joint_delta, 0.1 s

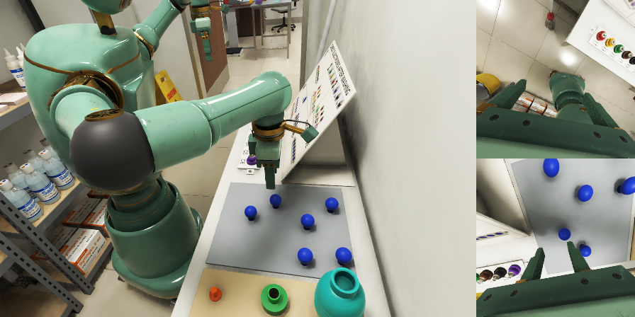R joints 125 62 -114 113 -113 96 -144, 492 -314 85, 1 0 -100, -29 -96 -1, 45. L joints 144 58 -97 130 163 -119 113, 374 226 249, 0 0 -100, 0 -100 0, 110. Torso joints 195. Camera 410 -754 489, 2 79 -61, 99 -10 -11

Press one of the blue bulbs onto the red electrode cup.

R495519489480491493466501
